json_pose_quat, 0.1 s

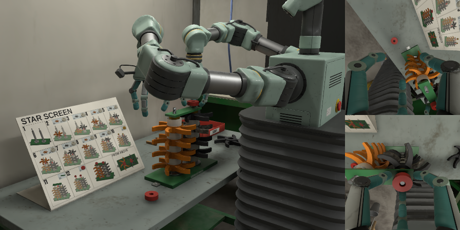R 402 116 1042, 0 0 -100, -49 -87 0, 54, tips 0 -35 146, 30 18 146, -30 18 147. L 387 389 1069, 0 0 -100, 100 0 0, 85, tips 0 51 147, 44 -25 147, -44 -25 147. Base. Camera -348 1234 1331, 59 -77 -25, -80 -61 1
{"right": {"position": [0.402, 0.116, 1.042], "rotation": [0.001, -0.967, 0.254, 0.002], "gripper": 0.054, "thumb": [0.000, -0.035, 0.146], "index": [0.030, 0.018, 0.146], "middle": [-0.030, 0.018, 0.147]}, "left": {"position": [0.387, 0.389, 1.069], "rotation": [0.001, 0.707, 0.707, 0.000], "gripper": 0.085, "thumb": [0.000, 0.051, 0.147], "index": [0.044, -0.025, 0.147], "middle": [-0.044, -0.025, 0.147]}, "base": [0.000, 0.000, 0.000]}

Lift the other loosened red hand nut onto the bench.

{"right": {"position": [0.402, 0.115, 1.042], "rotation": [-0.001, -0.812, 0.584, 0.003], "thumb": [0.000, -0.036, 0.146], "middle": [-0.030, 0.018, 0.146]}, "left": {"gripper": 0.086}}
